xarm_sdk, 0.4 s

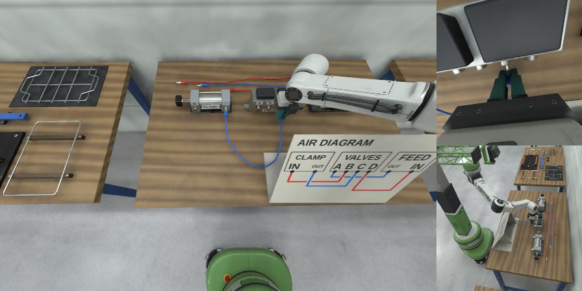R 852 -66 905, -1 0 -100, 1 -100 0, 14. Base. Head 0 69. Camera 498 195 1473, 36 0 -93, 0 -100 0
arm.set_servo_cartesian([852.1, -66.3, 905.4, -179.9, 0.7, 0.9])
arm.set_gripper_position(123)
base.move(0.0, 0.0, 0.0)
head.move(0.0, 68.8)

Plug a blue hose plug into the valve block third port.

arm.set_servo_cartesian([855.2, -63.6, 907.8, -180.0, 0.3, 0.8])
arm.set_gripper_position(0)
